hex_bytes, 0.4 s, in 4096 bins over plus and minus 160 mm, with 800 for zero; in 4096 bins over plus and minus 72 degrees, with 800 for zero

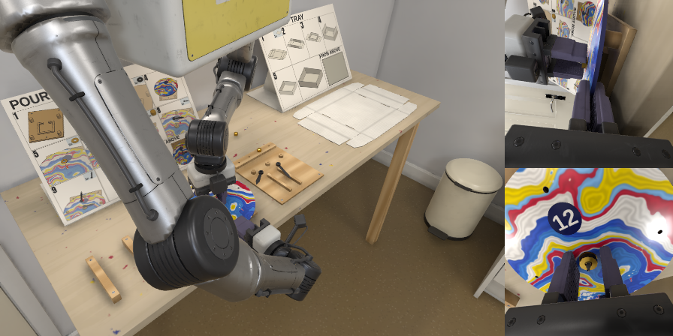R -83 578 598, 0 100 0, 88 0 48, 29. L -21 597 532, -68 0 73, 0 100 0, 4. Base. Camera 624, 1 63 78, 100 -1 0

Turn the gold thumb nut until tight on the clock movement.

800800800800800800FFF800800800800800800FFF800800800
